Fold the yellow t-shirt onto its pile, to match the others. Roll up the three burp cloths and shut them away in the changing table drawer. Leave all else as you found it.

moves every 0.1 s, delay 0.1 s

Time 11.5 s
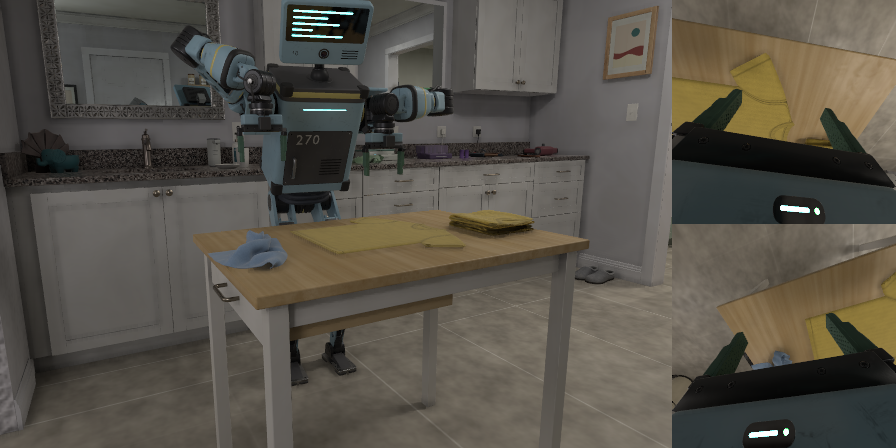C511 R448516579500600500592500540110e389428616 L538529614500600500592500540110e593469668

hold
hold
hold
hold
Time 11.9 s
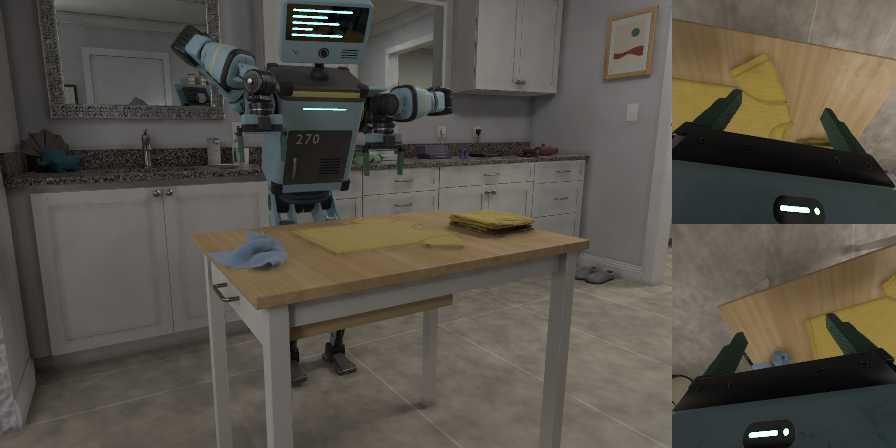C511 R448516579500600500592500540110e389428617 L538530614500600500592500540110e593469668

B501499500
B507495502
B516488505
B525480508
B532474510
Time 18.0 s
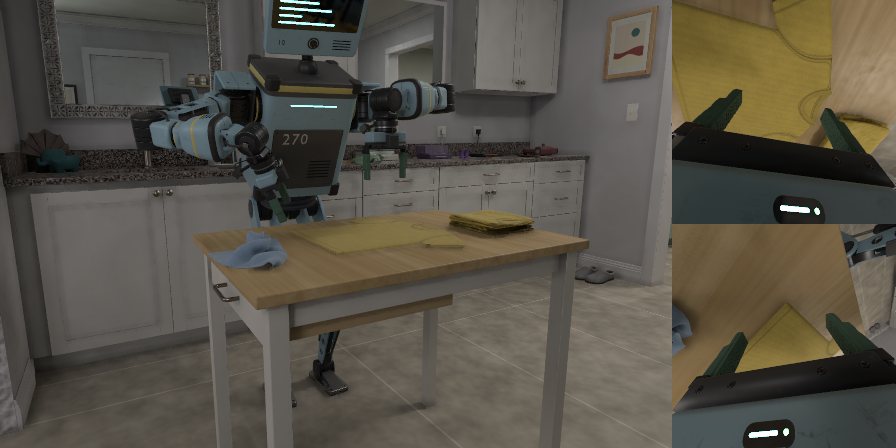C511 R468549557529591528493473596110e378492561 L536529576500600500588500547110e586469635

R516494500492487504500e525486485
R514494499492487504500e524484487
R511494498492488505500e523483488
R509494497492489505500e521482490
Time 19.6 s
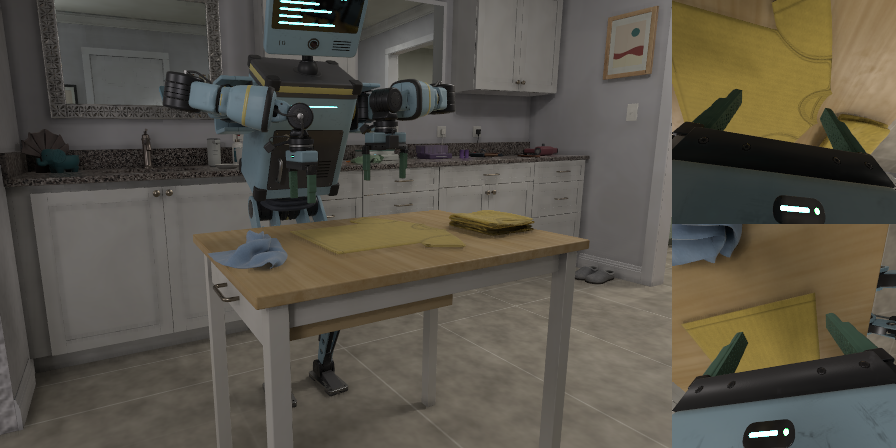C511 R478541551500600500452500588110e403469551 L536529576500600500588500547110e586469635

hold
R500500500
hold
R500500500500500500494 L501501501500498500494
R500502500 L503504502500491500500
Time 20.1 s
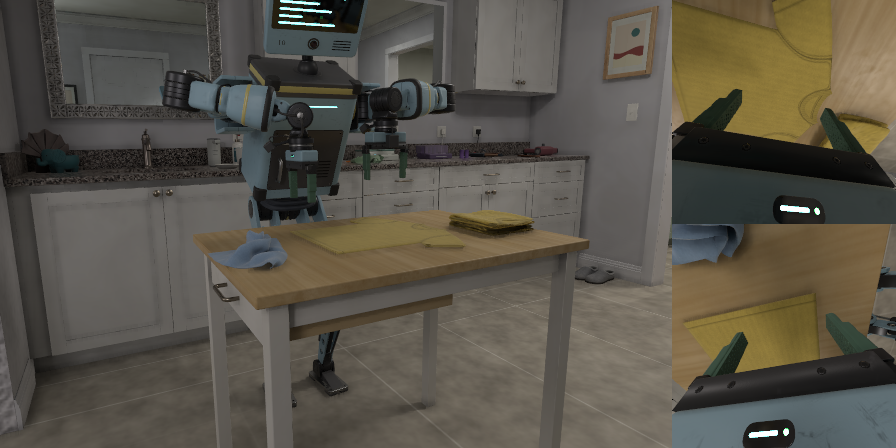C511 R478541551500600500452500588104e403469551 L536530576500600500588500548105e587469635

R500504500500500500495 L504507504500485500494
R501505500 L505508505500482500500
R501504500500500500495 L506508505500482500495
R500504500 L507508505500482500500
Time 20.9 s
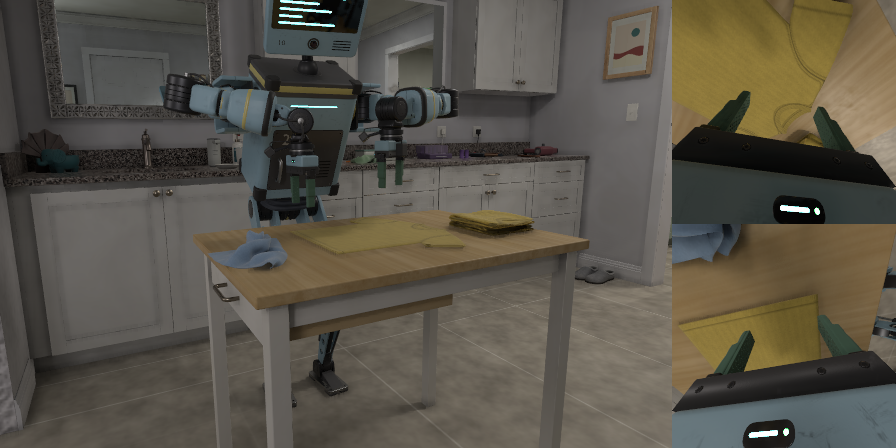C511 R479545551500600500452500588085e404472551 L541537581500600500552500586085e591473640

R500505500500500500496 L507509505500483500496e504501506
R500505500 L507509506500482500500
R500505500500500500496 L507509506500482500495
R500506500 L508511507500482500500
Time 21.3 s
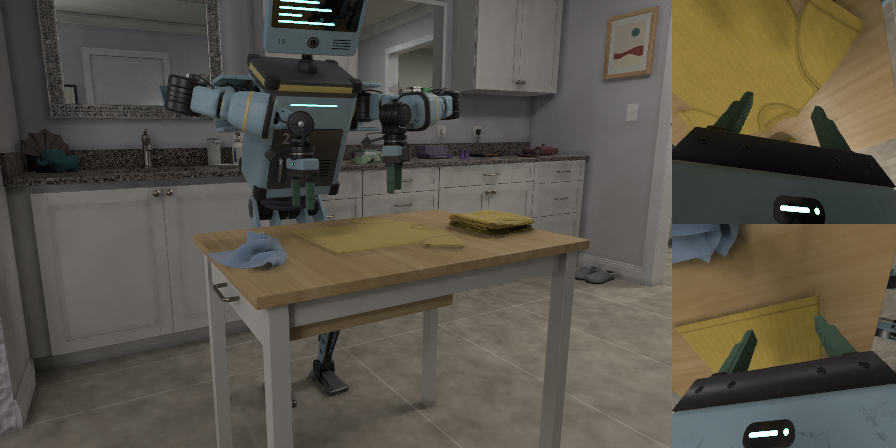C511 R478547551499600500452500588077e404472551 L544541584500600500527500596076e593475643

R501505500500500500495 L507509506500483500496
R500505500 L506509506500483500500
R500506500500500500495 L507510507500482500495
R500506500 L507511507500482500500
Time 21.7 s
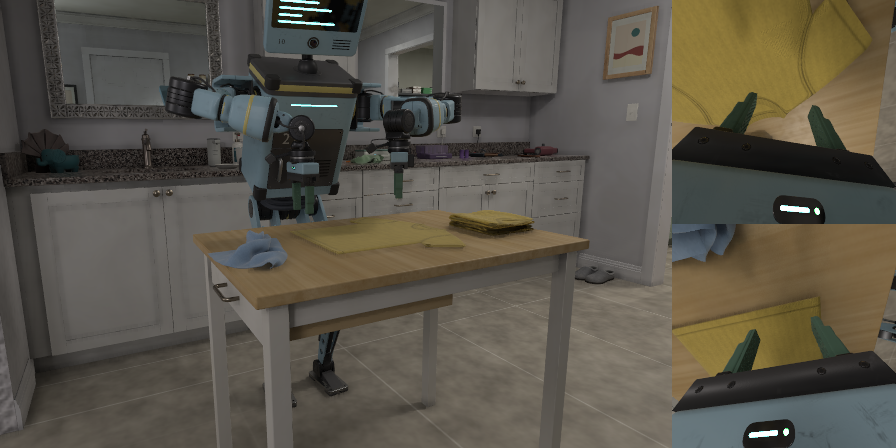C511 R479549551499600500452500588067e405474551 L547545586500600500500500600067e595477646

R500507500500500500494 L508511507500483500494
R500507500 L508512507500483500500
R501507500500500500494 L507513507500483500494
R501508500 L507513506500483500500
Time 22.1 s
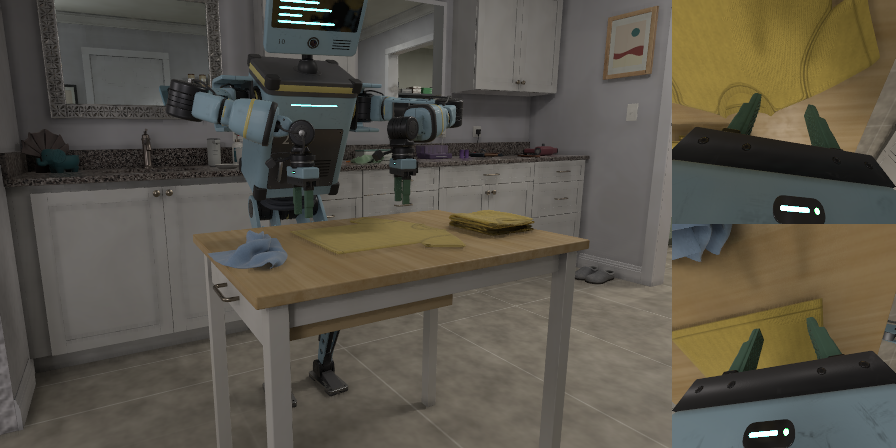C511 R479552551499600500452500588055e405475551 L551550590500600500473500596055e597480650

R500509500500500500494 L507513505500485500494e503503506
R500509500 L506513505500488500500
R500508499500501500495 L505511503500491500495
R499508500 L504511503500494500500
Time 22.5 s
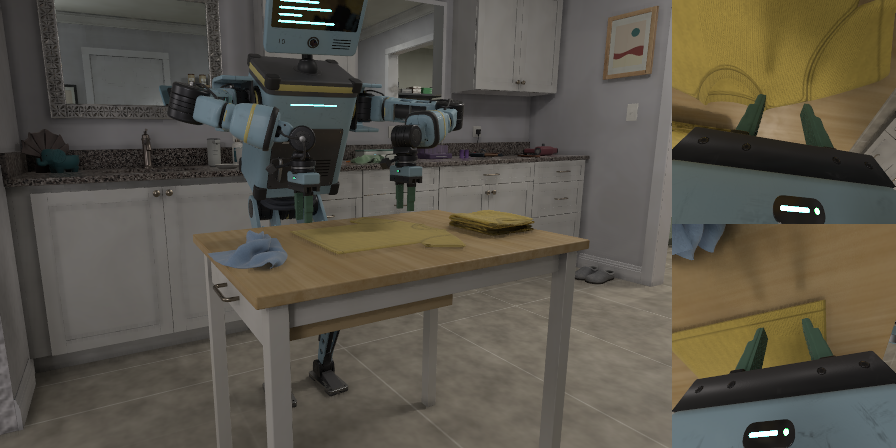C511 R479556551499600500453499588044e406477551 L553556592500600500456500590044e598482652

R500508500 L502510502500496500500
R500509500 L501511501
R500510500 L500511500
R500510500 L500511500
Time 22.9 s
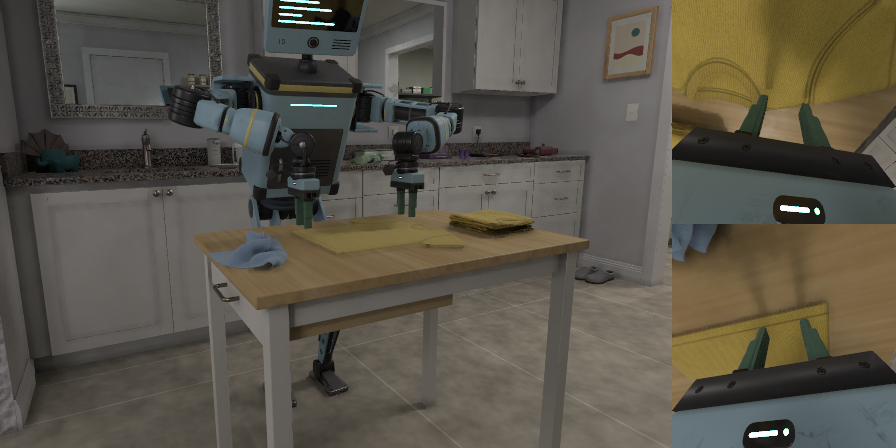C511 R479560551499600500453499588044e406479551 L554560592500600500452500588044e598485652

R500510500 L500510500
R500509500 L500509500
R500508500 L500508500
R500507500 L500506500
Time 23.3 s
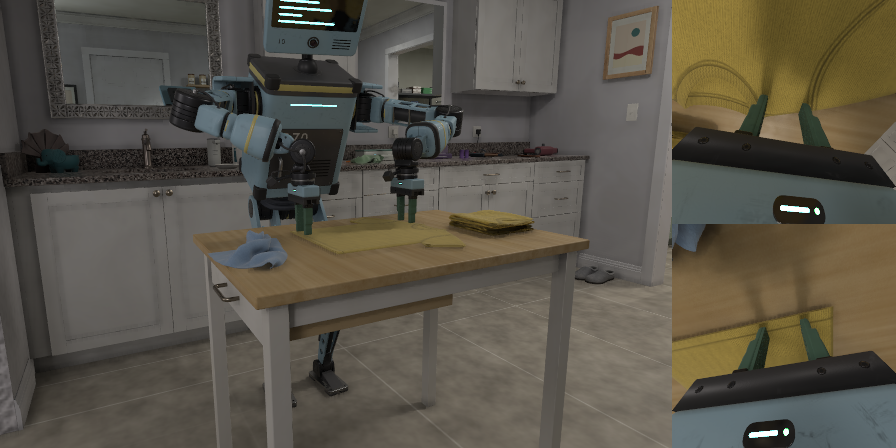C511 R479564551499600500453499588044e407482551 L554565592500600500452500588044e597487652

R500505500 L500504500
hold
L500502500
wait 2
R500502500500500500495 L500502500500500500495
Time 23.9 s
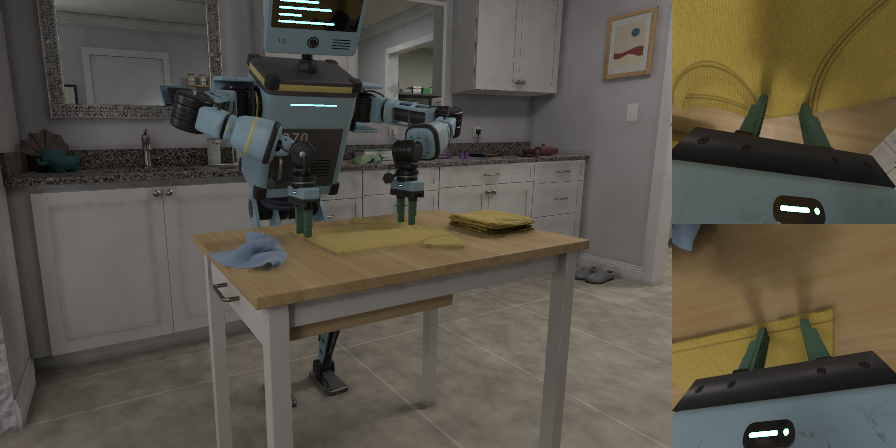C511 R479565551499600500453500588044e407482551 L554565592500600500452500588044e597487652

hold
L500502501
L500502501501500500497
L500502501501500500490
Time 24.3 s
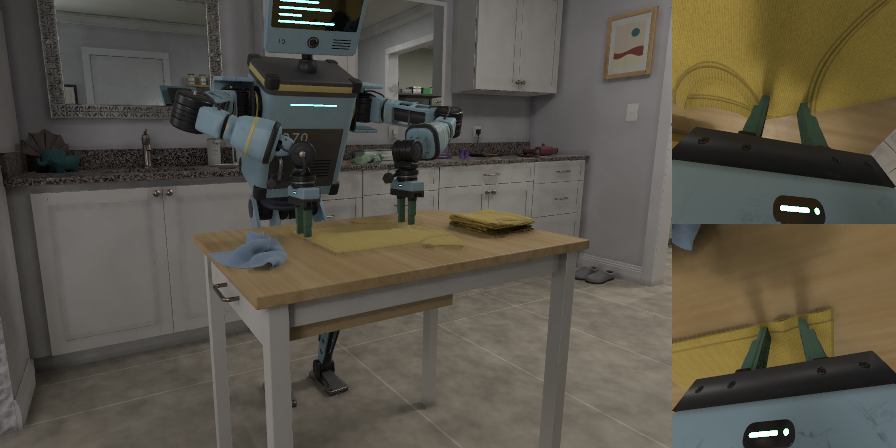C511 R479565551500600500453500588040e407482551 L554565592500600500452500588037e597487652

hold
L500502501500500500509
hold
hold
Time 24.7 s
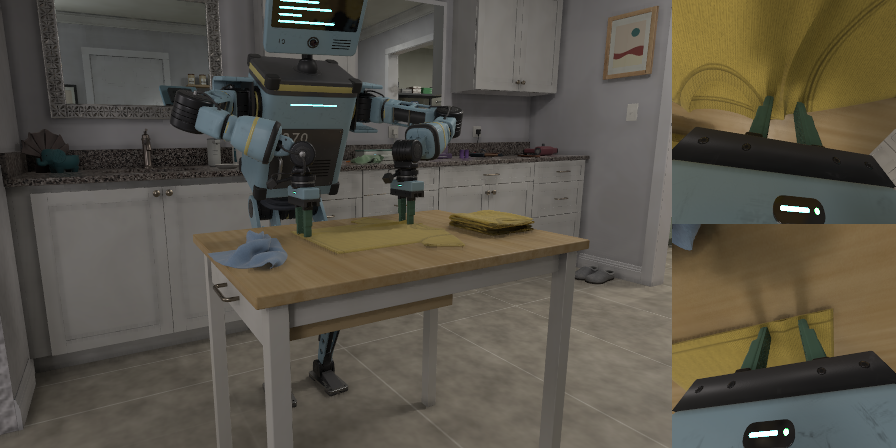C511 R479565551500600500453500588040e407482551 L554565592500600500452500588039e597487652

hold
R500502501501500500495 L501502500501500500495
hold
R500503500500500500495
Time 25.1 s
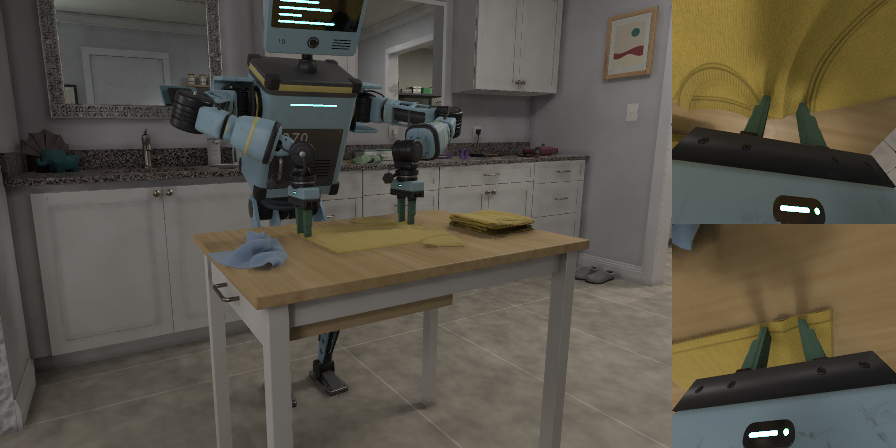C511 R479565551500600500453500588035e407482551 L554565592500600500453500588034e597487652

L500502501
hold
hold
R499502500500500500495 L500502501500500500495
hold
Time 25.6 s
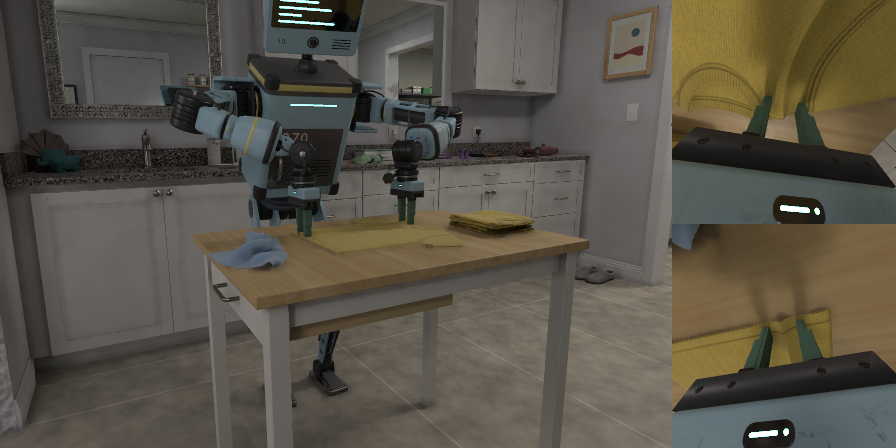C511 R479565551500600500453500588030e407482551 L554565592500600500453500588034e597487652

hold
hold
R500502500501500500495 L500502501501500500495
hold
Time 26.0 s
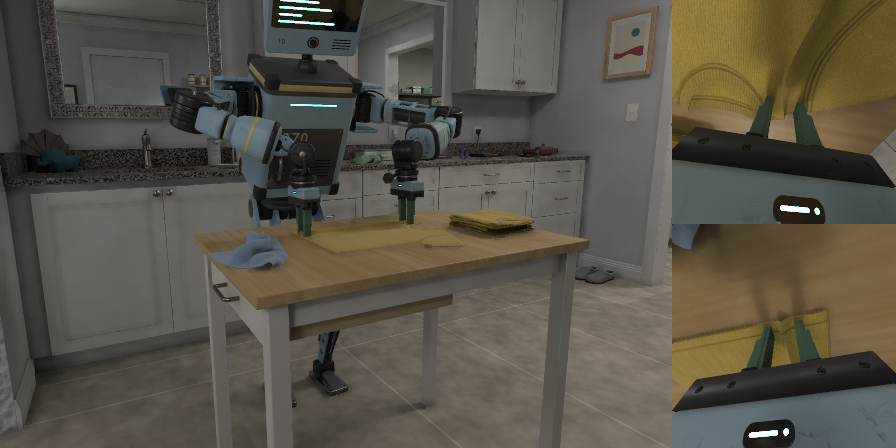C511 R479565551500600500453500588025e407482551 L554565592500600500453500588025e597487652

hold
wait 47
R499502500500500500495 L500502500500500500495
hold
hold
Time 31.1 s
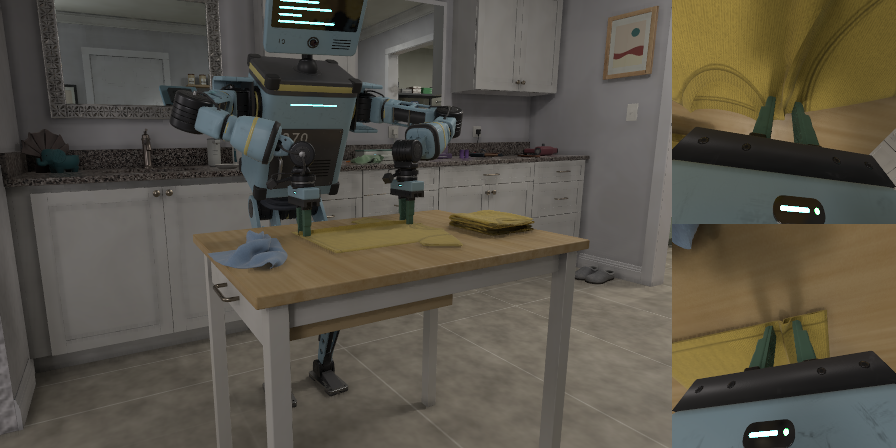C511 R479565551500600500453500588020e407482551 L554565592500600500453501588020e597487652

R500503500500500501497
R500503500500500501494 L500502501501500500495
hold
hold
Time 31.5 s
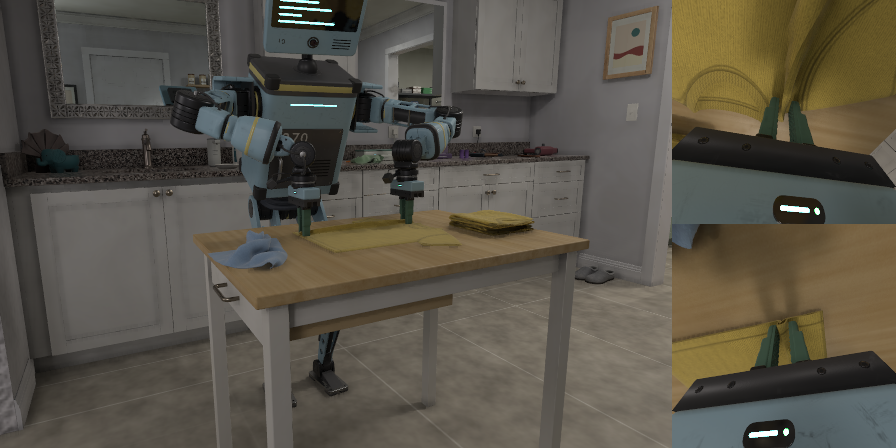C511 R479565551499600500453500588015e407482551 L554565592500600500453500588015e597487652

hold
R499502500500500500495 L500502501500500500495
hold
L500502501501500500497
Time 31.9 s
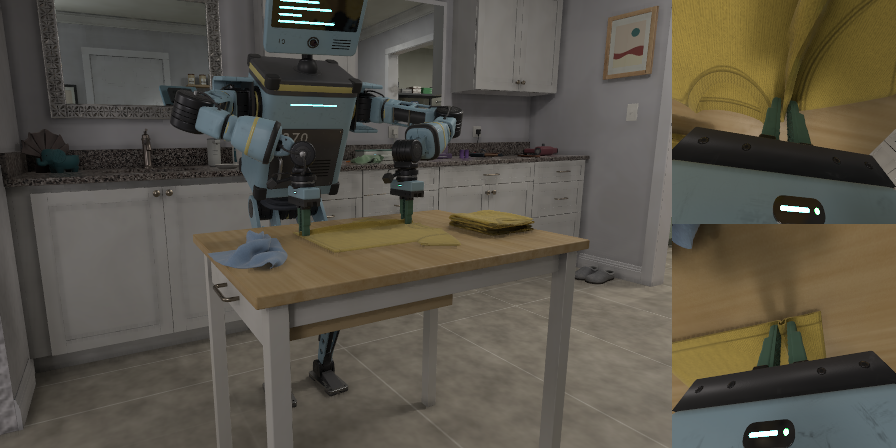C511 R479565551500600500453500588011e407482551 L554565592500600500453501588006e597487652

hold
L500502500500500500504
R499503500501500500497 L500502501500500500497
R499503500501500500497 L501502501501500500497
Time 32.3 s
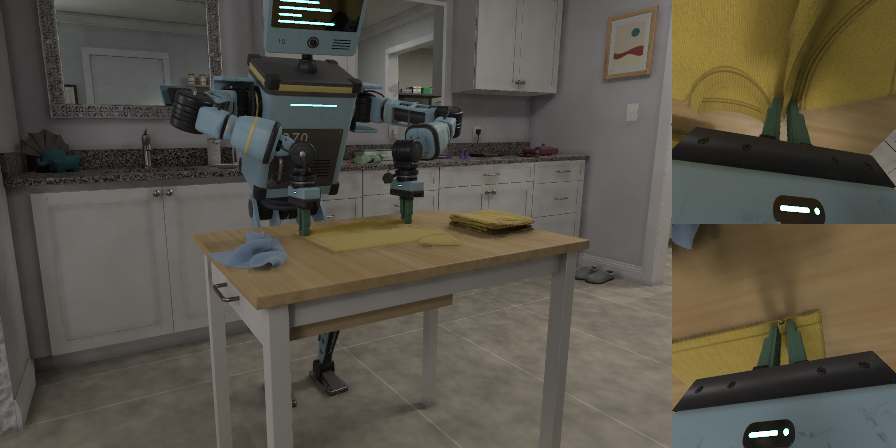C511 R479565551500600500453500588007e407482551 L554565592500600500453501588008e597487652

R499502500500500500497
hold
R499503500500500501503
R499503500500500501495
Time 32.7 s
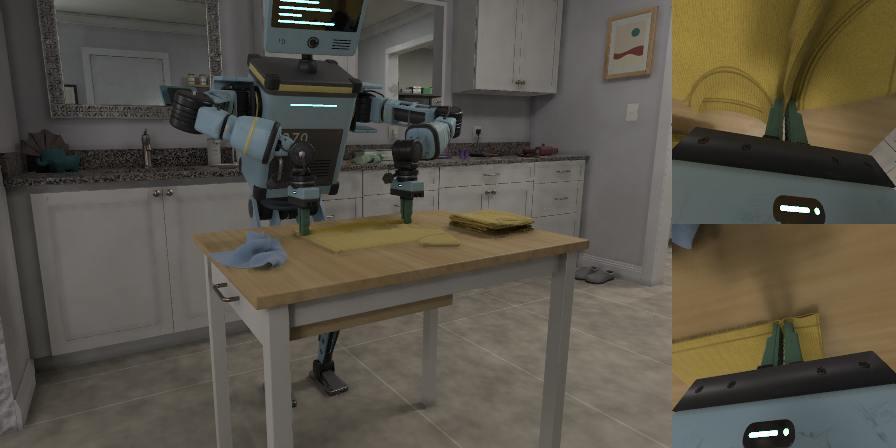C511 R479565551500600500452500588005e407482551 L554565592500600500453500588005e597487652

hold
L500502500
hold
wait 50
R499499500e500496499 L500499500
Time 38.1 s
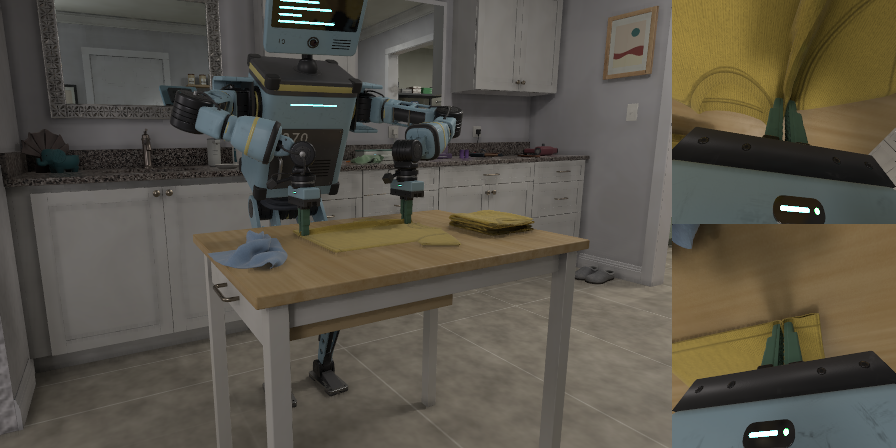C511 R479565551500600500452500588004e407482551 L554565592500600500453500588005e597487652

R499495501 L500495501
R499492501 L500491501
R499488500 L500488500
R499487500 L500488501
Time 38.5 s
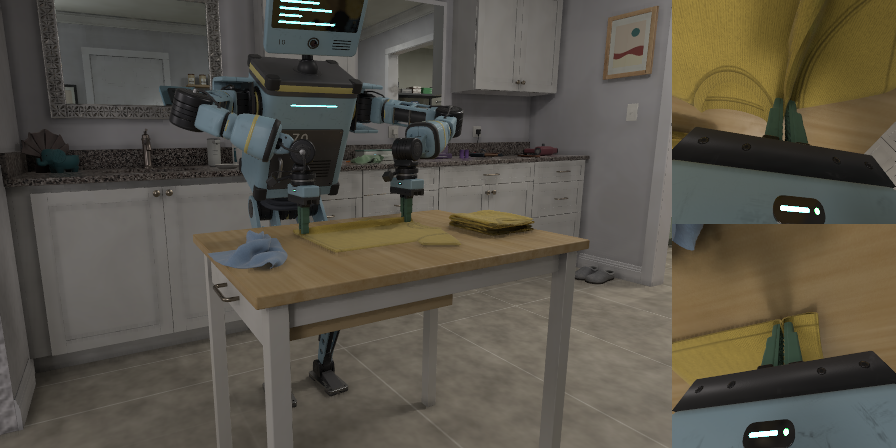C511 R479562551499600500452500588004e406480551 L554562592500600500453500588005e598486652

R499487501 L500487502
R498485502 L499485502
R498482503 L499481503e503488502
R497479505 L498478506e504486504
